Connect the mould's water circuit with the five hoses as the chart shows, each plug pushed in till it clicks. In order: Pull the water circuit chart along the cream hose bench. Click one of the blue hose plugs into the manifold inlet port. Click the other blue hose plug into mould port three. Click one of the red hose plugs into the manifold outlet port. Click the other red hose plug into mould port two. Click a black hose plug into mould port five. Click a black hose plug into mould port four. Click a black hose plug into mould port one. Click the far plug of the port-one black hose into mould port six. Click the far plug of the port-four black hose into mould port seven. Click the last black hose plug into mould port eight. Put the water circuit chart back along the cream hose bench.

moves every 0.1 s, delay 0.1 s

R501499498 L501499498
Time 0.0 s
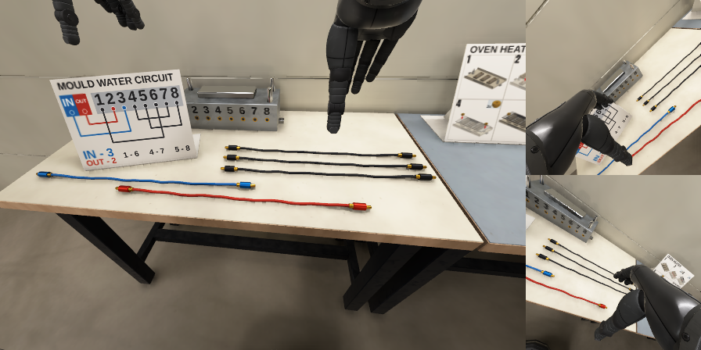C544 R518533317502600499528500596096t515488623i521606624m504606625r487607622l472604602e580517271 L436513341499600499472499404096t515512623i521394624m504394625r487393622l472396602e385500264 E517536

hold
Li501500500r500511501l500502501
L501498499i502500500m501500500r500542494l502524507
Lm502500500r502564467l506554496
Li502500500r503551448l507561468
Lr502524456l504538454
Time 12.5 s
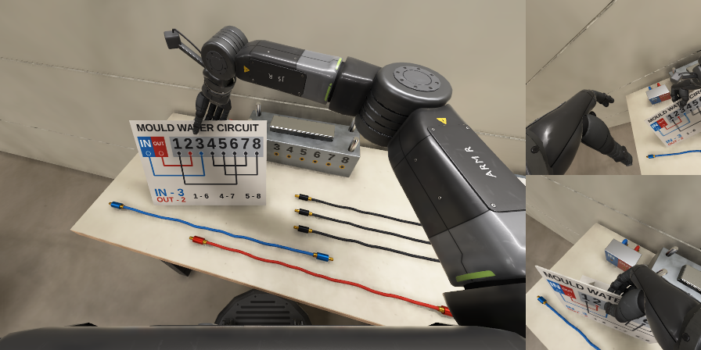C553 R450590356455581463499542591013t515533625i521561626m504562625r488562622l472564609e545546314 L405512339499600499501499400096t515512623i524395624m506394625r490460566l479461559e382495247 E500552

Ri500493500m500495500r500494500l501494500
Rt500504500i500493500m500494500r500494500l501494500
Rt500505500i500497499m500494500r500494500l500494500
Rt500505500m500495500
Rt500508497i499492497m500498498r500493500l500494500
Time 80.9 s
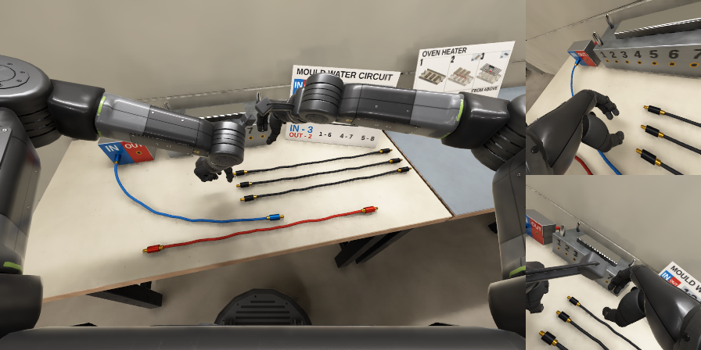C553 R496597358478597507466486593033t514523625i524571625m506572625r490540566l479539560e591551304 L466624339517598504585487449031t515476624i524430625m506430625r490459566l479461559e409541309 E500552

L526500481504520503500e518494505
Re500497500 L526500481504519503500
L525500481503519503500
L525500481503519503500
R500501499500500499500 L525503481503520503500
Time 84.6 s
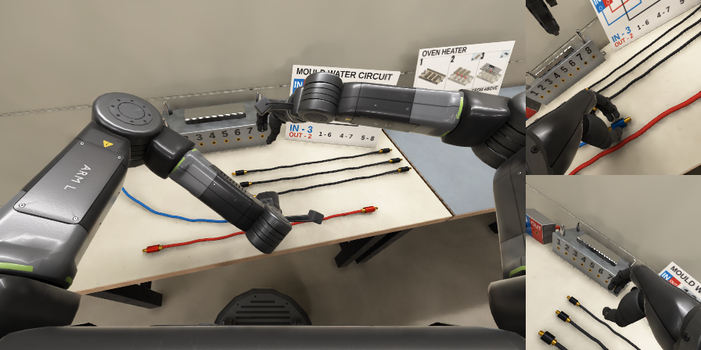C553 R495597358478597507465486593033t514523625i524571625m506572625r490540566l479539560e590550304 L502644318509599507513506401018t515468624i524435625m506435625r490460565l478461559e436559314 E500552

L499502499t500502500
Lt500495500i500505500m500505500
hold
L499502499i500505500m500505500
Lt501495500i500505500m500505500
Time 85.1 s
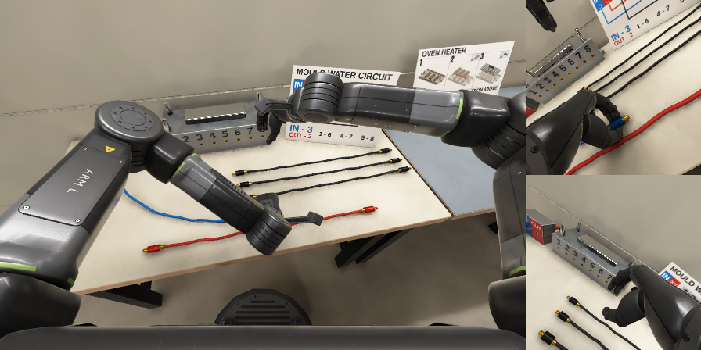C553 R495597358478597507465486593033t514523625i524571625m506572625r490540566l479539560e590551304 L502645318509599507513506401018t514470625i524437625m506437625r490459566l478461560e436562314 E500552

Lt502484495i499507498m500506497r500500499l501500499
Lt504469486i497514494m499513493r500500497l501500497
L499502500t505462481i497516492m499515491
L499500500t504467485i497515494m499514493r500500497l501500497
L499498499t505464482i497519492m499518491r500500497l501500497
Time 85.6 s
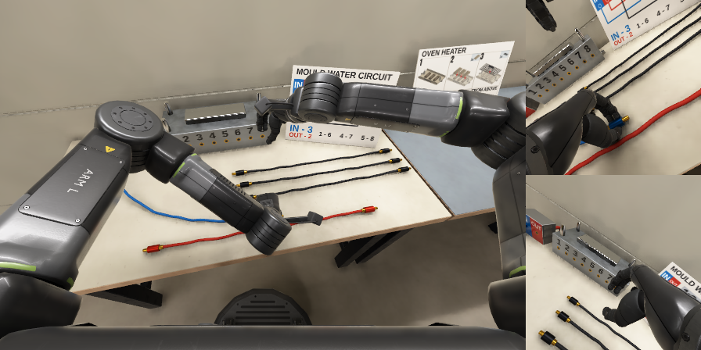C553 R495597358478597507465486593033t514523625i524571625m506572625r490540566l479539560e590551304 L502645318509599507513506401012t515466624i523439625m506439624r490460564l479461558e436562314 E500552

L499494499t505463481i497520492
L499488498t505464482i498519492r500500497l500500498
L499483499t504471487i498516494m501514494r500500497l500500498
L498479499t503476491i498513496m501511496l500500498
L496477499t503477491i498512496r499499497l500499498
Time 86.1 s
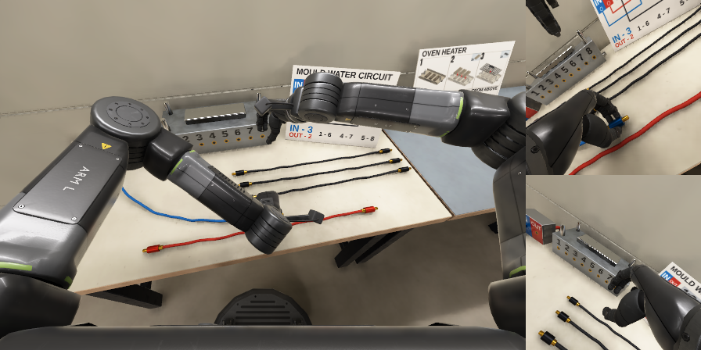C553 R495597358478597507465486593033t514523625i524571625m506572625r490540566l479539560e590551304 L502642318509599508513506401012t514466624i524439625m505439625r491460560l479461554e435559314 E500552

R499499499 L496480498t502478492m500511495
L497489498t502479492i499511496l500499499
L499496499t502480493m500510495r500499499l500499499
Li498510497
Lr500498499l500499499
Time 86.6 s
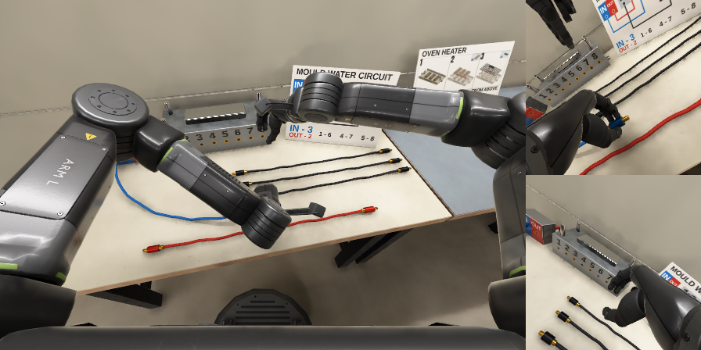C553 R495597358478597507465486593033t514523625i524571625m506572625r490540566l479539560e590550304 L501635318509599508513506401013t514467624i524439625m506439625r490459557l479460552e433554314 E500552

R499500500 L499499500m499510496
R498504503499500503500 L496499502499498500500
R498511509497501505500 L491499506499494499500
R497521517494503509500 L485499511498490497500
R495529523492504513500 L479499515497486496500
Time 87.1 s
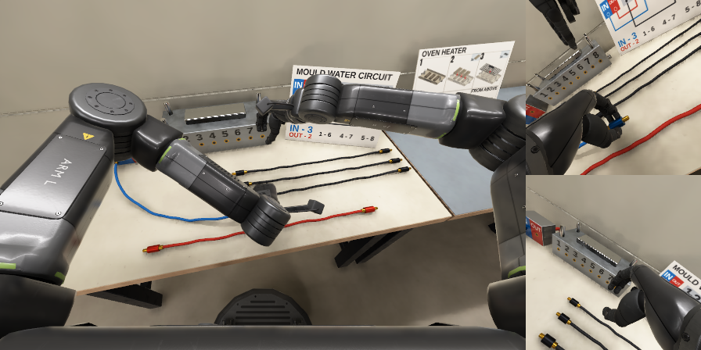C553 R495599360475597505466486593033t514523625i524571625m506572625r490540566l479539560e590552304 L500635319509599507516505401013t514467624i523439625m506439625r490457556l478459551e432554314 E500552

R494535528491504516500 L475498519496483495500
R493538530491504517500 L474498520496481495500
R494539531491505517500 L473498520497481495500
R494536529491505516500 L473499520497481495500
R496529524493504513500 L473499520496481495500
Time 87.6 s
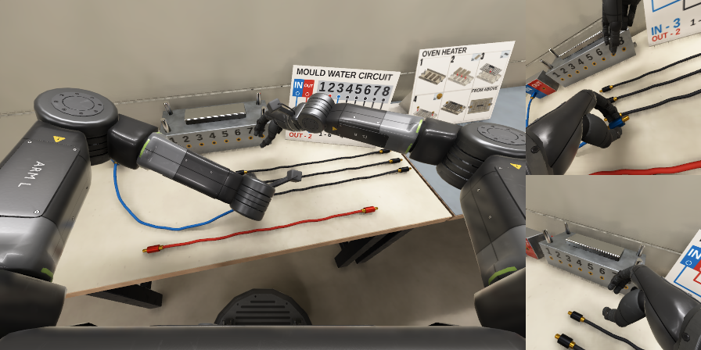C553 R491616373451587493475494597033t514523625i524571625m506572625r490540566l479539560e585566305 L488634328516599505544497410013t514467624i523439625m506439625r490457556l478459551e420555312 E500552

R497520517495503510500 L474499520496481495500
R498511509497502506500 L474499520497482495500
L474499520497482495500
L475498519496482495500
R500499499 L475497519496481495500
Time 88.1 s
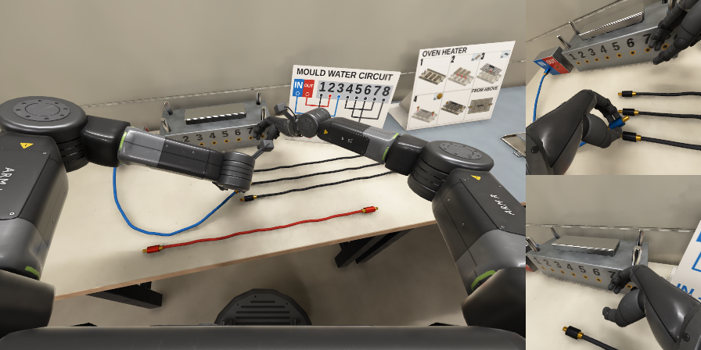C553 R490625381438578488480499598033t514523625i524571625m506572625r490540566l479539560e578575305 L475635339523597505570487429013t514467624i523439625m506439625r490457556l478459551e409556309 E500552

L474498520496481495500
L473499520497481495500
L474499519497481495500
L474499519496481495500
L475499519496482495500
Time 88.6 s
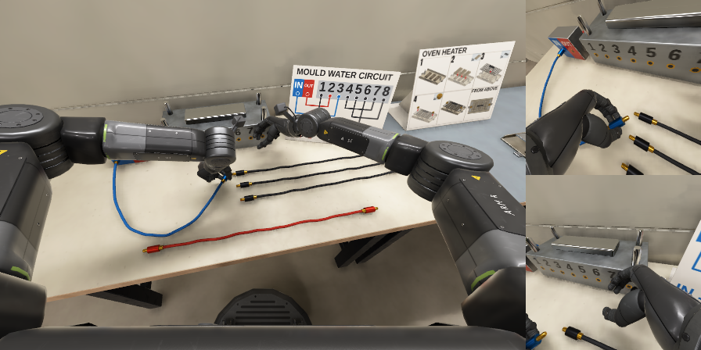C553 R490625381438578488480499598033t514523625i524571625m506572625r490540566l479539560e578575306 L463634349530595507587476457013t514467624i523439625m506439625r490457556l478459551e402557305 E500552

L475499519496482495500t501480493
L475498519497482495500
L475498519497481495500
L475499519496481495500
L476499520496482496500
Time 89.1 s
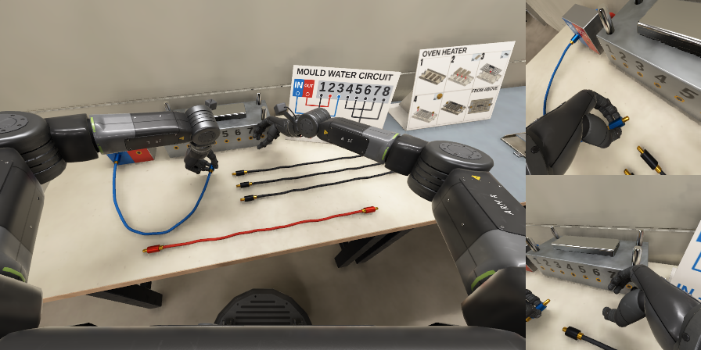C553 R490625381438578488480499598033t514523625i524571625m506572625r490540566l479539560e578575306 L450634360536593511593465489013t514467624i523439625m506439625r490457556l478459551e398559303 E500552

L479499520497485496500
L484500521498488497500
L489501521499491498500
L494501521500494499500
L496501516500497499500
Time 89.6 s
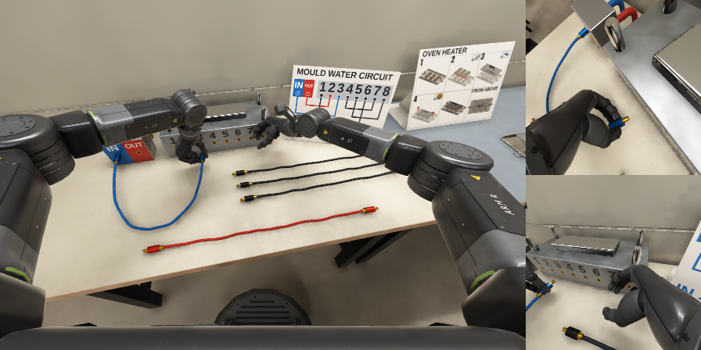C553 R490625381438578488480499598033t514523625i524571625m506572625r490540566l479539560e578575305 L441635371538591516590459514013t513467624i523440625m506439625r490457556l478459551e401560304 E500552

L498501511
L499500505500499500500
hold
hold
hold
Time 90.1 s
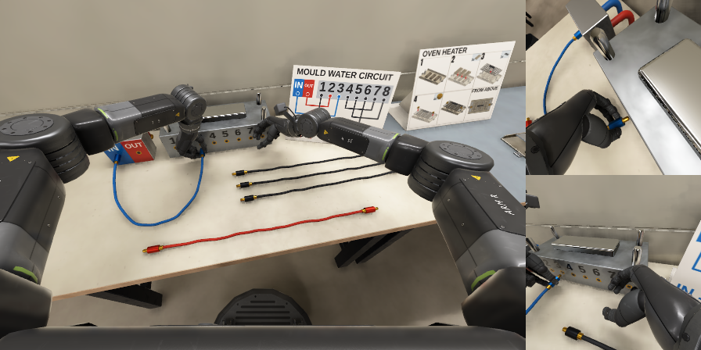C553 R490625381438578488480499598033t514523625i524571625m506572625r490540566l479539560e578575305 L439635376539591517589459517013t513467624i523440625m506439625r490457556l478459551e404561306 E500552

hold
Lt503481494i499509497
R501499498
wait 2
L501498498
hold
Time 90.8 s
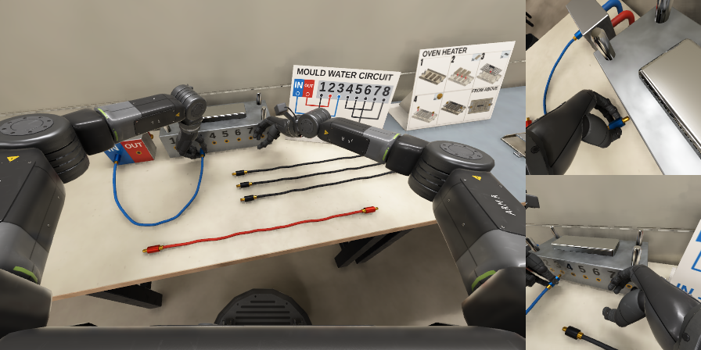C553 R490625381438578488480499598033t514523625i524571625m506572625r490540566l479539560e579575305 L439635376539591517589459517013t514467624i523440625m506439625r490457556l478459551e404561306 E500552

Lt502482494i499508497m500509496
L500499499
hold
hold
Lt503481493m499510495
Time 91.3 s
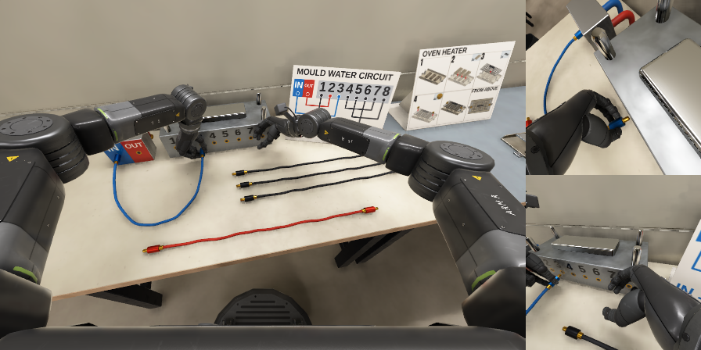C553 R490625381438578488480499598033t514523625i524571625m506572625r490540566l479539560e579575305 L439635376539591517589459517013t514468624i524440625m506439625r490457556l478459551e404561306 E500552

hold
hold
Lt503480493i499509497
L499499500t503478492i498510497m500511495
L498499503t503477492
L497499505
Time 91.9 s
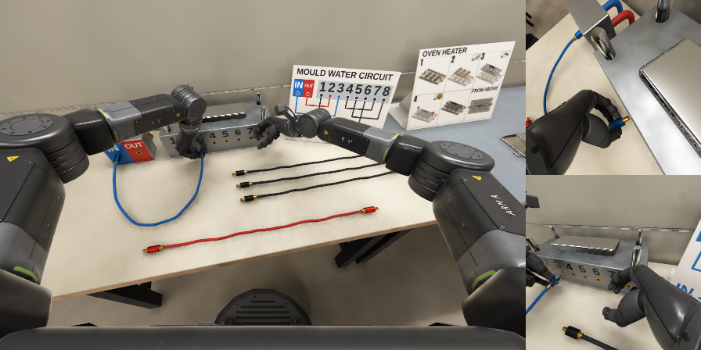C553 R490625381438578488480499598033t514523625i524571625m506572625r490540566l479539560e579575305 L439636376539591517589459517013t514467624i524440625m506439625r490457556l478459551e404561306 E500552

L497499506t503478492m499511495
L498499505
L499498504t503479493
L500498504
L499497503
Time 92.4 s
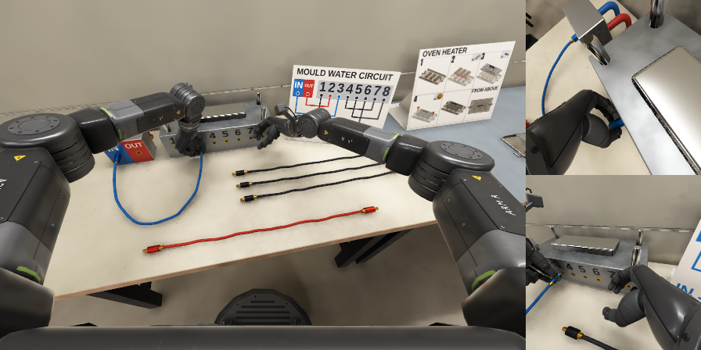C553 R490625381438578488480499598033t514523625i524571625m506572625r490540566l479539560e579575305 L438636379539591517589459517013t514467624i523440625m507439625r490457556l478459551e406562307 E500552

L500498502t504480493i499508497m499510495
Lt504477492i499510497m499511495
L500498501t505475490i499511496m499512494
Lt505472489i498512496m499514494
Lt505473489i498512495
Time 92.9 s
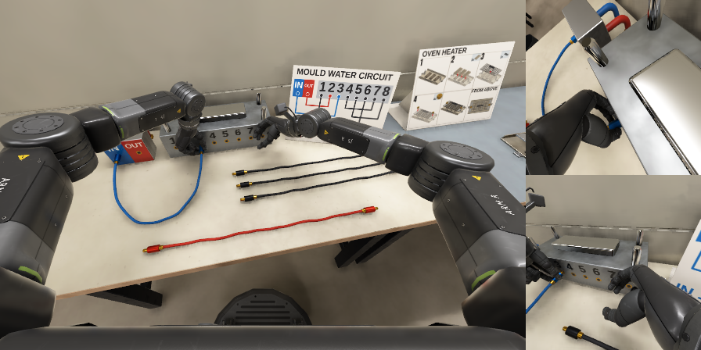C553 R490625381438578488480499598033t514523625i524571625m506572625r490540566l479539560e578575306 L438636380539591516589459517013t513467624i524440625m506439625r490457556l478459551e407562308 E500552

hold
L501498501m500513494
L501497502t507469487i498513495m500515492
L500497504t508462480i497518492m499520489
L500497505t508460479i496519492
L499496507t508459479i496520492m497521489
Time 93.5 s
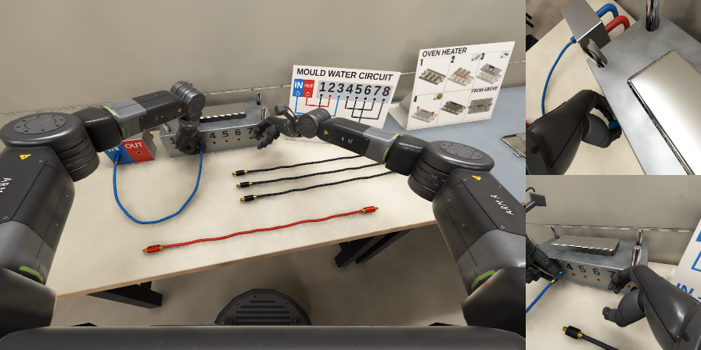C553 R490625381438578488480499598033t514523625i524571625m506572625r490540566l479539560e578575306 L438635381539591516589459518012t514467624i524440625m508439625r490457556l478459551e408562308 E500552

L499495511m494522489
L498496511t510459478i497520491m495522488
L498497510m498521488
L498498509t511459478m499520490
L498500509
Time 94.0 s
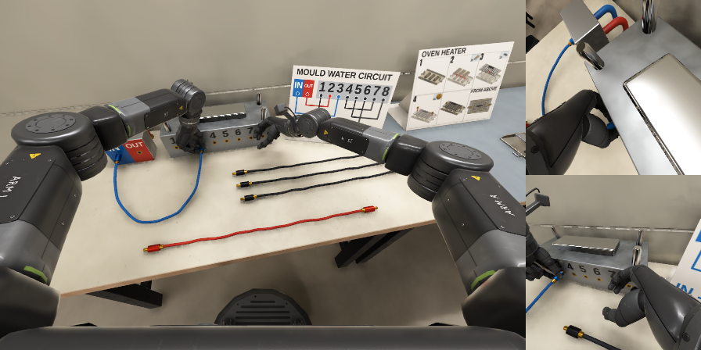C553 R490625382438578488480499598033t514523625i524571625m506572625r490540566l479539560e578575307 L437635383539591515589459518011t509467624i525441625m508440625r490457556l478459551e411563310 E500552

L499501509
L500501508
L501500508
hold
L501499508
L501498507
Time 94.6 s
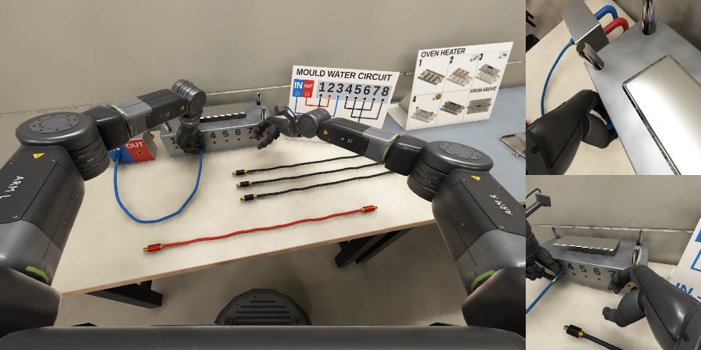C553 R490625382438578488480499598033t514523625i524571625m506572625r490540566l479539560e578575307 L437636384538591517589459519011t507467624i524441625m502439625r490457556l478459551e412563311 E500552

L501498502
L501498498
L501498497
hold
hold
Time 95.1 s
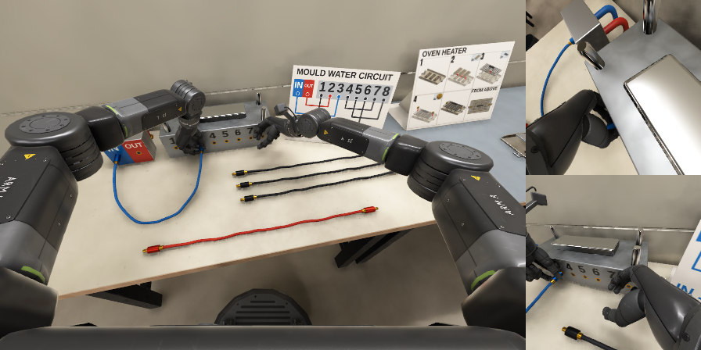C553 R490626381438578488480499598033t514523625i524571625m506572625r490540566l479539560e578575305 L437635382538591517589459518012t509467624i525441625m502440625r490457556l478459551e409562308 E500552

L502498499
hold
Lt506471488i496513495m503514493
Lt501493498i499503499m501503499
Lt500501500i500499500m499500500
Lt500502500i501499500m499499500
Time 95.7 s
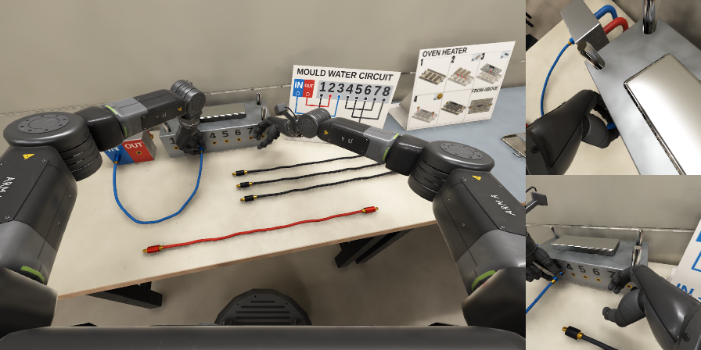C553 R490625381438578488480499598033t514523625i524571625m506572625r490540566l479539560e579575305 L438635382539591517589459518013t509467624i524440625m503439625r490457556l478459551e409562308 E500552

Lt500502500i501499500m499498500
hold
L500499498t500504500i500496500m499496500
L501499497499497501500t503505500i499493500m502494500r500501502l501502503
L501499494497494503500t504504500i499493499r500502506l500502505
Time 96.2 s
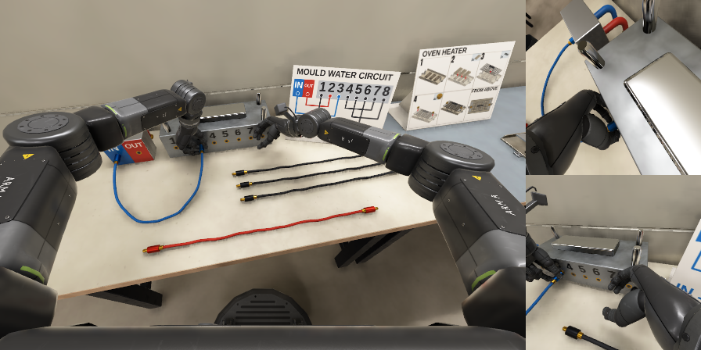C553 R490625381438578488480499598033t514523625i524571625m506572625r490540566l479539560e579575305 L438635382539591517589459518021t509472624i525436625m501435625r490457556l478459551e409562308 E500552

L504498489495489505500t505502500i499497500m504499500r500501504l500501504
L505498486494486506500t503500500i499500500m503501500r500503504l500501505
L505498485493484506500r500502504
L504499486493485506500i500501500l501500504
L503499490495490504500i500501500l501500502
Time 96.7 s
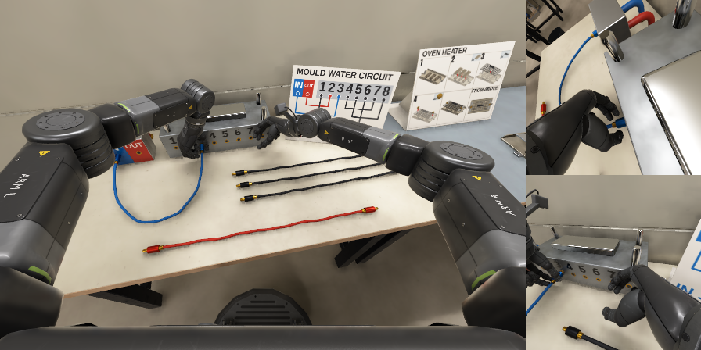C553 R490625381438578488480499598033t514523625i524571625m506572625r490540566l479539560e578575305 L439635377527595515586469540027t514474624i524432625m506433625r490461563l478461558e414562310 E500552

L502499494498495502500t501500500r500499501
Lr500499501
Lr500499501
Lm501501500
Lt500496500i500504500m501505500r500500501
L500499499
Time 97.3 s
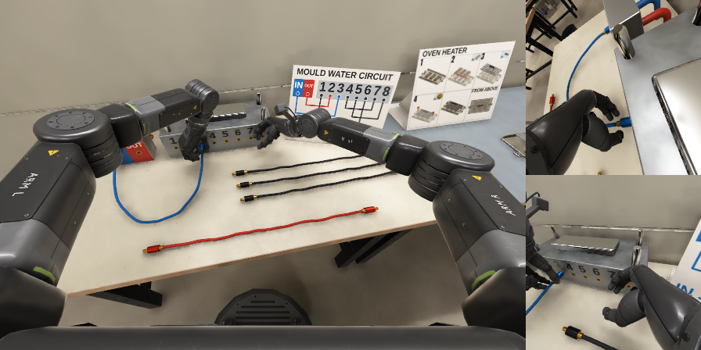C553 R490625381438578488480499598033t514523625i524571625m506572625r490540566l479539560e579575305 L439635375523596514584473547026t515474624i524433625m506433625r490460565l479461559e417562311 E500552

Li500505500m500505500
Lt500496500i500505500m500506500
Li500505500
Lt500497500i500505500m500506500
Lt500497500i500505500m500506499
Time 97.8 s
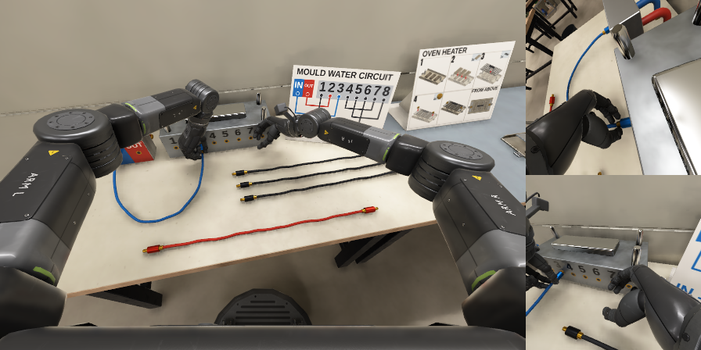C553 R490625381438578488480499598033t514523625i524571625m506572625r490540566l479539560e579575305 L439635375523596514584473547013t515468624i524441625m507441626r490460566l479461560e417563311 E500552

Lt500499500i500505500m500507499
Lt500501500i500505500m499507499
Li500505500m499507499
Lt500497499i499503499m499504498
Lt502479493i497509496m499511494r500499498l500499499
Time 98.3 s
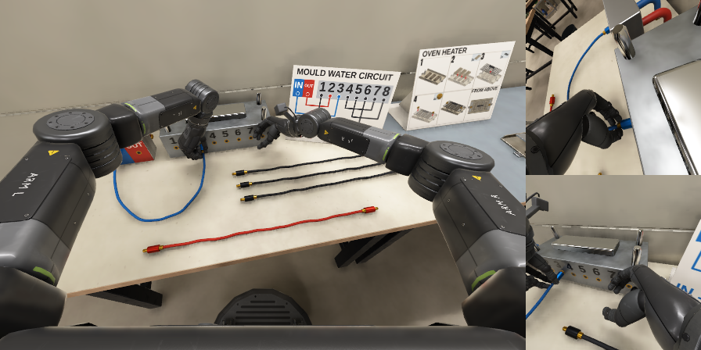C553 R490625381438578488480499598033t514523625i524571625m506572625r490540566l479539560e579575306 L439635375523596514584473547009t515470625i524447626m506445627r490460566l479461560e417563311 E500552

Lt504464485i496516492m498518489r500500497l500500497
Lt506457477i495520489m498522486l501500497
L500498501t505458478i494519490r500500497l501500497
L500498504i492518491r500500497l501499497
L500498505t505458477i494519490m498522486r500500497
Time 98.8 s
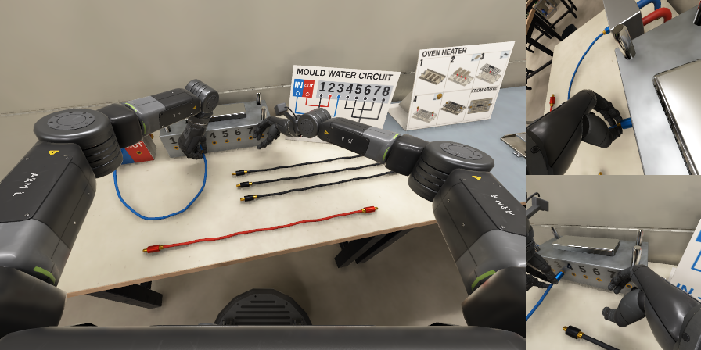C553 R490625381438578488480499598033t514523625i524571625m506572625r490540566l479539560e578575306 L439635375523596514584473547004t515466624i524448625m506446626r490460562l479461556e417563311 E500552

L499498507i494521490r500500497l500500498
L497497509m498523486r500500497l500500498
L496498509
L495499510
L496500508501499500500t506457477i494522489m498524486r499499498l500499499
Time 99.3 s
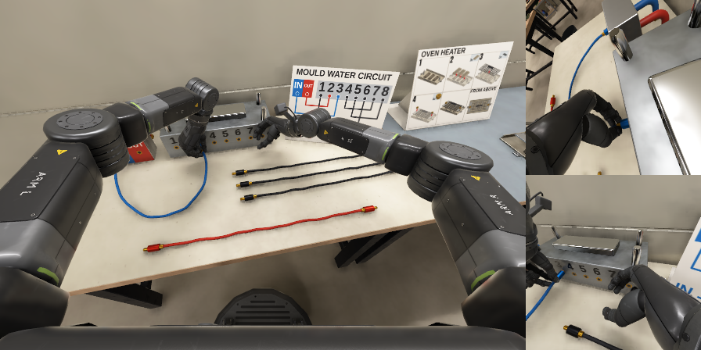C553 R490625382438578488480499598033t514523625i524571625m506572625r490540566l479539560e578575307 L439635377523596513584473547004t515466624i523448626m506446626r491460558l479460553e420563313 E500552

L497501506
L498502506
L499503507i493522489r500498499l500499499
L501503507
L501501508
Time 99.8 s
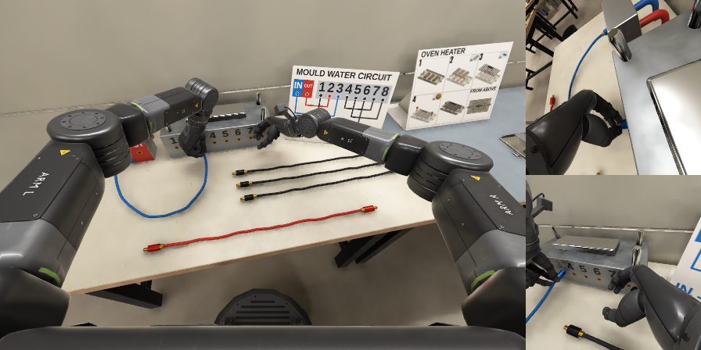C553 R490625382438578488480499598033t514523625i524571625m506572625r490540566l479539560e578575307 L439635378523596513584473548004t515466624i524448626m506446627r490458556l478459551e421563313 E500552

L502500508
L501499508
L500499507
hold
L499501506
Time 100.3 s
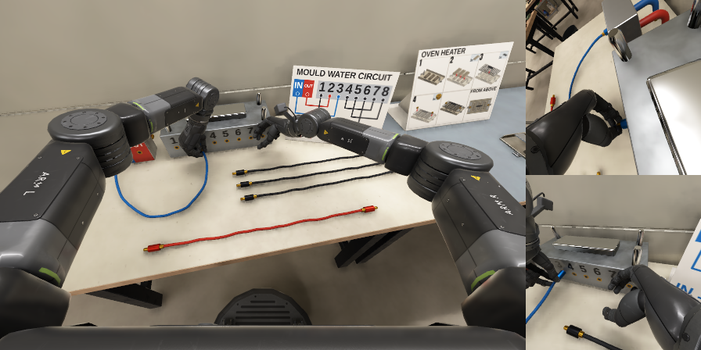C553 R490625382438578488480499598033t514523625i524571625m506572625r490540566l479539560e578575307 L439635377523596513584474548004t515466624i524448626m506446627r490458556l478458551e422563313 E500552

L500501503
L501500499
L502500498
Li493522489m497525485r500499500
L502500499500500500500t504462481i494518491m498521488r500500501l500500501
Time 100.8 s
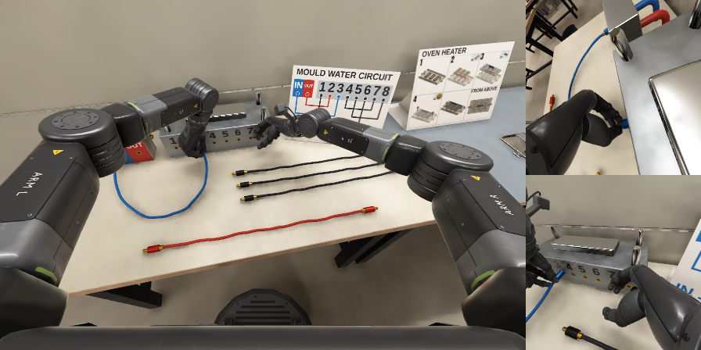C553 R490626381438578488480499598033t514523625i524571625m506572625r490540566l479539560e578575306 L439635376523596514584473548004t516466624i525448626m506446627r490458556l478458551e419563311 E500552

Lt502479492i498506496m499508494r500502503l501502503
Lt499497499i500493500m499495498r500501505l501503505
Lt499502500i500490500m500492498r500502508l500501504
Li499491500m500494498l500501503
Lt500503500i499493499r500501505
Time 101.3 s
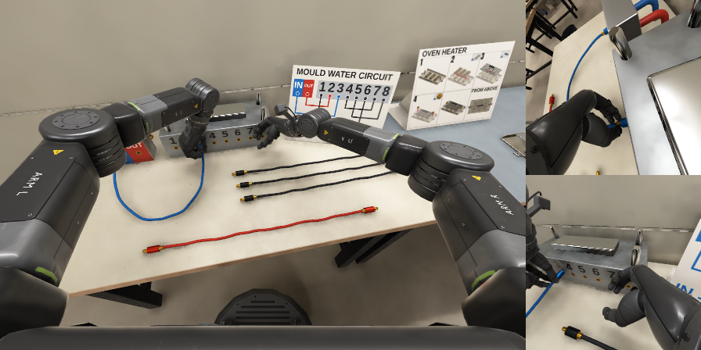C553 R490625381438578488480499598033t514523625i524571625m506572625r490540566l479539560e578575305 L439635376523596514584473547011t515466624i525441626m506439625r490460563l478461556e419563311 E500552

Li499498500m500499500l500500502
Lt500502500m500499501l500500502
Lt500506500i500496500m500495500
Lm500495500l501500502
Li500496500
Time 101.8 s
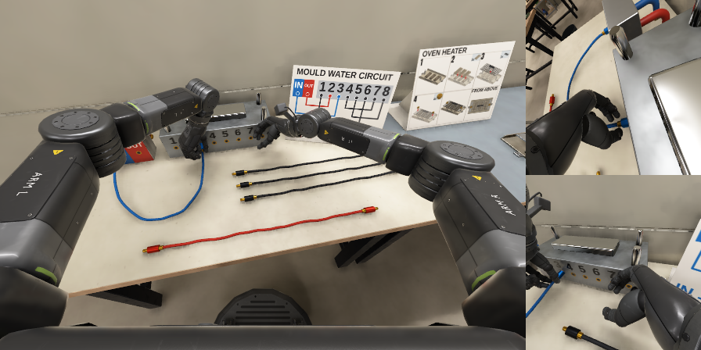C553 R490625381438578488480499598033t514523625i524571625m506572625r490540566l479539560e579575305 L439635376523596514584473548021t515471624i524435625m506435625r490460566l478461559e419563311 E500552

hold
L500496499
L500492499
L500484500
L499478500
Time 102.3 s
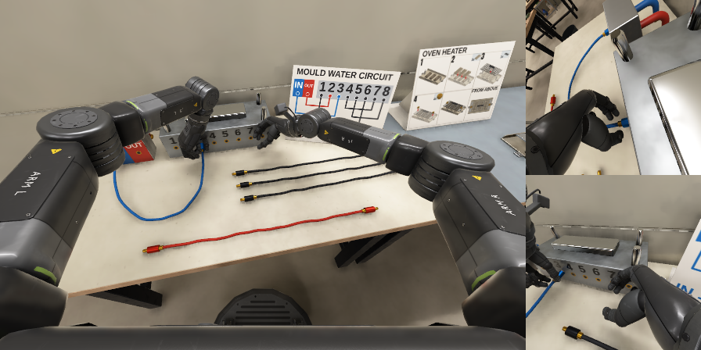C553 R490625381438578488480499598033t514523625i524571625m506572625r490540566l479539560e578575305 L439633376523596514584473548027t515474624i524432625m506432625r490460566l479461560e419562311 E500552

L499480501
hold
L501497499
hold
hold
L500495496t500501500i500499500m500499500
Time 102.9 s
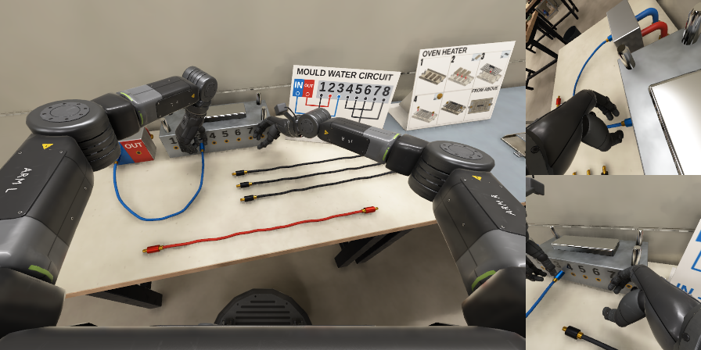C553 R490625381438578488480499598033t514523625i524571625m506572625r490540566l479539560e578575305 L439628376523596514584473548027t515474624i524432625m506432625r490460566l479461560e418559311 E500552

L500490491500499500500t500502500i500498500m500498500
L499487483499496501500
L498487475498492502500
L497492467497488502500
L495497462497484503500e478495492
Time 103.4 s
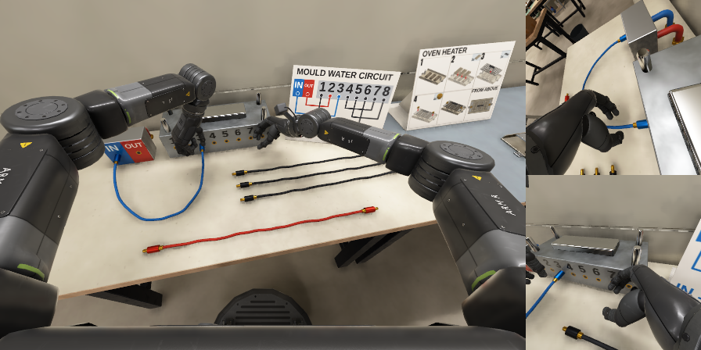C553 R490625381438578488480499598033t514523625i524571625m506572625r490540566l479539560e578575305 L439623369520597514580475554030t515476624i524430625m506430625r490460566l479461560e412556310 E500552

L492500459496482503500e479490492
L491500458495482503500e480489492
L492500459495482503500e481491491
L493502459495482503500e482496491
L493501459495481503500e484490491
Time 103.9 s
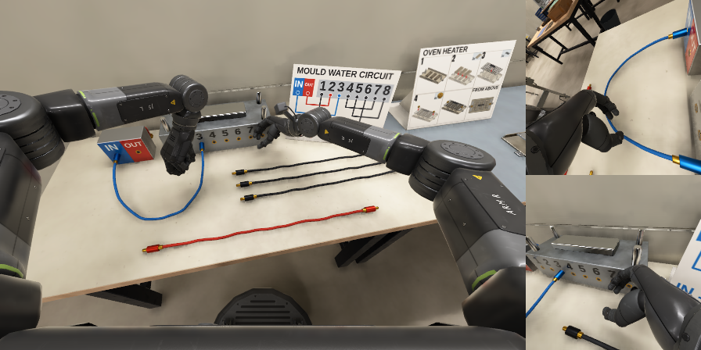C553 R490625381438578488480499598033t514523625i524571625m506572625r490540566l479539560e579575305 L435623349511599513561483577030t515476624i524430625m506430625r490460566l479461560e401552305 E500552

L493501459495481503500e482491489
L493501459495482504500e483494489
L493503458495482504500e479503486
L493500459496482503500e480502486
L492503459495482503500
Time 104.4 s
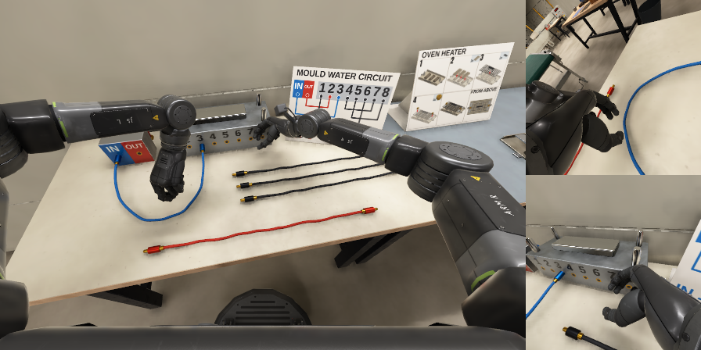C553 R490625381438578488480499598033t514523625i524571625m506572625r490540566l479539560e578575305 L430625328502600507534492594030t515476624i524430625m506430625r490460566l479461560e391549299 E500552

L492500460495482503500
L492502459495481503500
L493502460496481503500
L494504461496482503500
L494508463496483503500
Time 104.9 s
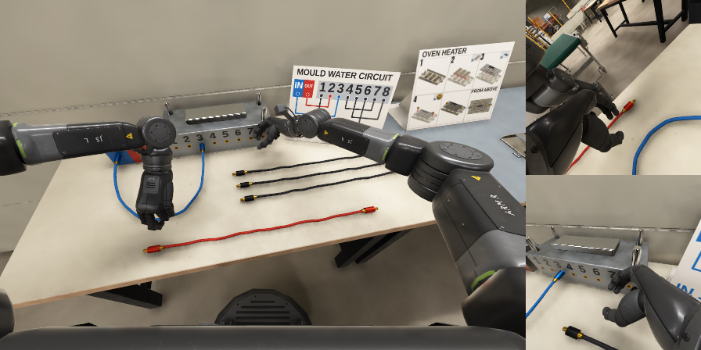C553 R490626381438578488480499598033t514523625i524571625m506572625r490540566l479539560e579575306 L426626308495600500503500600030t515476624i524430625m506430625r490460566l479461560e380551290 E500552

L494510466495484503500
L496509474496488502500
L498507482498492501500
L499503491499496501500
hold
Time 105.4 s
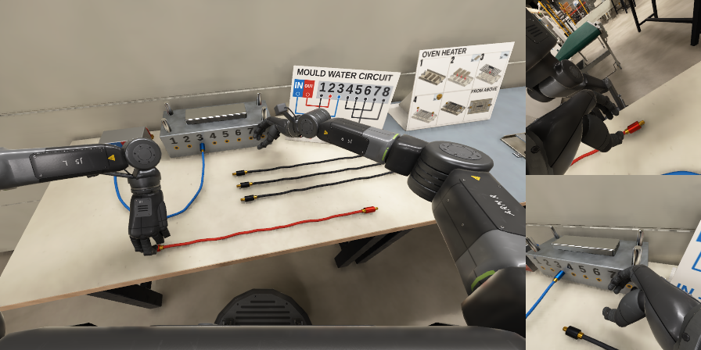C553 R490626381438578488480499598033t514523625i524571625m506572625r490540566l479539560e579575306 L424631295492599493481506598030t515476624i524430625m506430625r490460566l479461560e373554281 E500552

hold
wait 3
L502499499
hold
hold
hold
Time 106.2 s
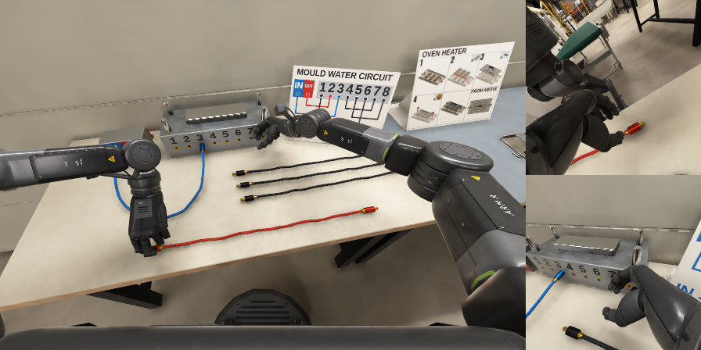C553 R490626381438578488480499598033t514523625i524571625m506572625r490540566l479539560e578575306 L424631294492599492481506598030t515476624i524430625m506430625r490460566l479461560e373555281 E500552

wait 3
L497508499t500498500i500501500m500501500
L493517499t501492499i500504499m500503499r500499498l500500499
L489524499500499500500t500498500i500501500m500501500r500500499l500500499e499505499
L489524499t501489498i499506499m500505499r500500498l500500499
L493521499t500502501i500500501m500501501r500500501l500500501
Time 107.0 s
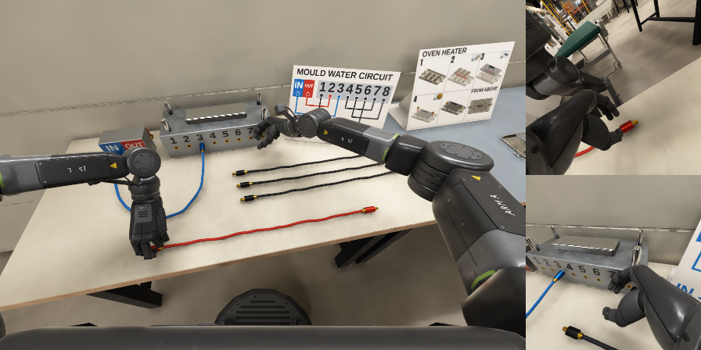C553 R490625381438578488480499598033t514523625i524571625m506572625r490540566l479539560e579575306 L420638294492599492480506598024t515471624i524433625m506432625r490460565l479461559e373556281 E500552

L498515499t500495499i500503500m500503500r499500500l501500500
L501512499t499506501i501498501m500499501r500500501l500500501
L501510499501500500500i500499500
L501506499t500505501
Lm500499500
